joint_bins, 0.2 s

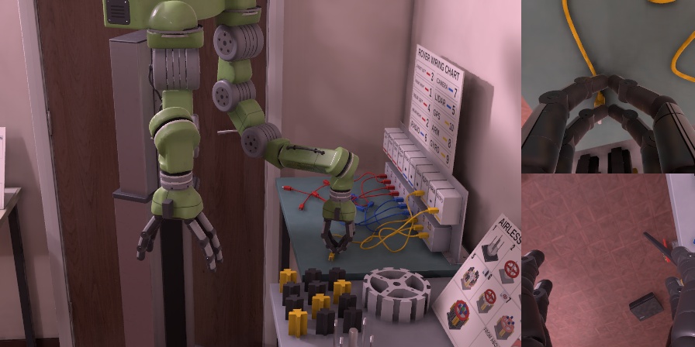R joints 63 5 88 23 111 159 44, 297 -618 297, 0 0 -100, 100 7 0, 126, tips 18 -74 147, 18 74 147, -18 74 147, -18 -74 147. L joints -23 -7 39 65 42 -121 -110, 455 34 31, 0 -1 -100, 99 10 0, 0, tips 19 6 147, 18 -7 147, -18 -6 147, -18 7 147. Torso joints 821. Base. Camera 847 -1629 918, -33 87 -37, 93 36 1

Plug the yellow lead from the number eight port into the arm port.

128 128 128 128 128 128 128 255 128 128 128 128 128 128 128 128 128 128 128 128 128 129 127 127 127 130 127 0 128 115 119 128 146 114 128 146 114 128 109 115 128 128 128 128
